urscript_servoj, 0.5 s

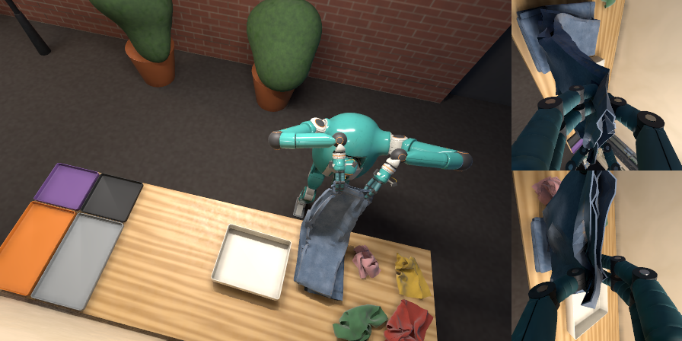R joints 108 67 -47 129 -97 90 -96, 409 -88 1271, 72 25 -65, 67 -1 74, 1, tips 0 -11 145, 12 7 147, -12 7 147. L joints 133 73 -81 130 -93 62 87, 411 50 1264, 69 -38 -62, 67 0 74, 0, tips 0 12 146, 12 -6 147, -12 -4 147. Torso joints 485. Base. Camera 1084 -414 2483, -48 -6 -87, -22 97 5
servoj([1.8874, 1.1723, -0.8184, 2.2579, -1.6866, 1.5698, -1.6769]) # right
rq_move(253) # right
set_thumb([0.000, -0.011, 0.145]) # right
set_index([0.012, 0.007, 0.147]) # right
set_middle([-0.012, 0.007, 0.147]) # right
servoj([2.3191, 1.2813, -1.4112, 2.2649, -1.6252, 1.0783, 1.5107]) # left
rq_move(255) # left
set_thumb([0.000, 0.012, 0.146]) # left
set_index([0.012, -0.006, 0.147]) # left
set_middle([-0.012, -0.004, 0.147]) # left
set_torso([0.485])
set_base([0.000, 0.000, 0.0000])

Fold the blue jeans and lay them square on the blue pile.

servoj([1.9106, 1.1756, -0.8052, 2.2522, -1.6768, 1.5839, -1.6820]) # right
rq_move(255) # right
set_thumb([0.000, 0.014, 0.132]) # right
set_index([0.012, -0.015, 0.135]) # right
set_middle([-0.012, -0.015, 0.136]) # right
servoj([2.3389, 1.2821, -1.3957, 2.2634, -1.6171, 1.0945, 1.5107]) # left
set_thumb([0.000, -0.016, 0.130]) # left
set_index([0.012, 0.016, 0.135]) # left
set_middle([-0.012, 0.017, 0.135]) # left
